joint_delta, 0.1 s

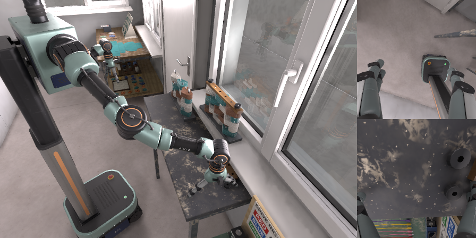R joints 6 61 42 65 -74 -19, 320 -744 1, 0 -1 -100, 92 -39 0, 126, tips 0 -102 126, 12 103 128, -12 101 129. L joints 5 22 112 25 -115 99, 424 325 69, 0 0 -100, 0 -100 0, 126, tips 0 75 145, 12 -74 147, -12 -74 147. Torso joints 837. Base. Camera -112 -1030 782, 51 59 -62, 76 -65 0

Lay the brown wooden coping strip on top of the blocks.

R487502516512501506500t500500500i500500500m500501499 B500500500
